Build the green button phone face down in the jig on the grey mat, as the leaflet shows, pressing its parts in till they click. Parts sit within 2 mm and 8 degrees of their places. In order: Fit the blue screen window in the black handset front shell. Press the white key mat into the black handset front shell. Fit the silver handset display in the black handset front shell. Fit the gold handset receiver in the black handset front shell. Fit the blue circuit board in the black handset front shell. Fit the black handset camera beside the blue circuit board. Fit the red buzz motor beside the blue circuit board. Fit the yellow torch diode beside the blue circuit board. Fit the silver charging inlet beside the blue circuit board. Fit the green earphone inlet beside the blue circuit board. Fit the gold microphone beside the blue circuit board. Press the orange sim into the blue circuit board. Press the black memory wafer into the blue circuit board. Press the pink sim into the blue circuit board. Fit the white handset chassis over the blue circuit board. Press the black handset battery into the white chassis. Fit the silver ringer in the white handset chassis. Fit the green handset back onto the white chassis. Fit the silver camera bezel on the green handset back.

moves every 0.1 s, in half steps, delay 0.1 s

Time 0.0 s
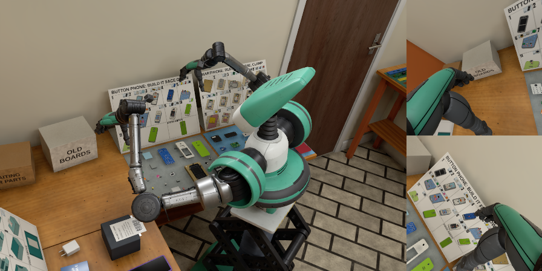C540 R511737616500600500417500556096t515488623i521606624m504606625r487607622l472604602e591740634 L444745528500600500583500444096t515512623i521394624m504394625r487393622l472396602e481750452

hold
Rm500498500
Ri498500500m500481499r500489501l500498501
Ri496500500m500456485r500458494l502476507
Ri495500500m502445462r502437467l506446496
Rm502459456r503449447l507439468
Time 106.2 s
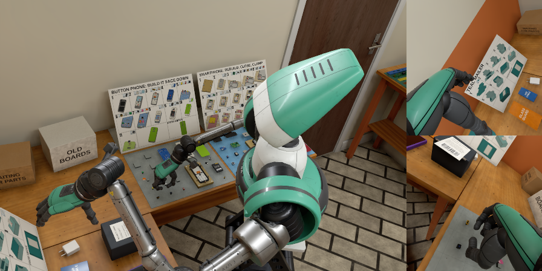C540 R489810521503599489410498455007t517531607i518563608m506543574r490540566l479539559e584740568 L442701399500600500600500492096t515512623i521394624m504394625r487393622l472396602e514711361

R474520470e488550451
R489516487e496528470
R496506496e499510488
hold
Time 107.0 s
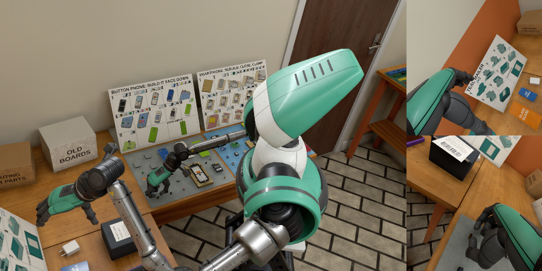C540 R485815518502600491410498455007t517531607i518563608m506543574r490540566l479539559e582748559 L441700399500600500600500492096t515512623i521394624m504394625r487393622l472396602e514711361

R502510500e507514482
R500504500e505506490
Re502502496
hold
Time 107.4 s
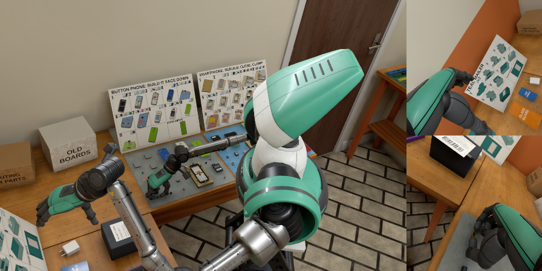C540 R485817518502600491410498456007t517531607i518563608m506543574r490540566l479539559e583750557 L442700399500600500600500492096t515512623i521394624m504394625r487393622l472396602e514711361

hold
Rt500503500i500497500
Rt500505500i500495500
Ri500495500
Ri501495500
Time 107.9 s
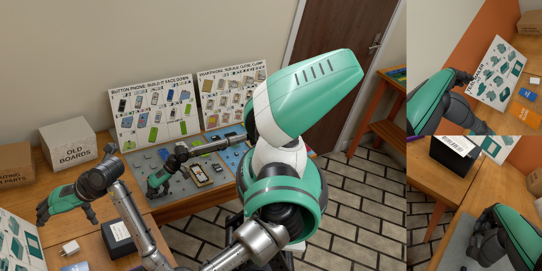C540 R485817518502600491410498456001t517535607i518559608m506543574r490540566l479539559e583750557 L442700399500600500600500492096t515512623i521394624m504394625r487393622l472396602e514711361

hold
Rt501499498i501498498
Ri500498498m500500497r500500497l500500498
Rt500502498i500497498
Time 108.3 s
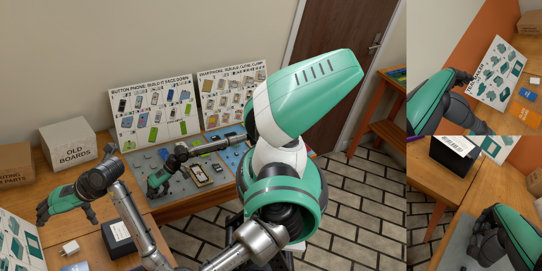C540 R485817518502600491410498456001t518534606i519557607m506543573r490540565l479539559e583750557 L442700399500600500600500492096t515512623i521394624m504394625r487393622l472396602e514711361

Rm500500497l500500497
R500498500m500500497r500500497e504504494
R500496500m500500497l501501498e507508490
R500492500m500500497r500501498l501501498e507508486
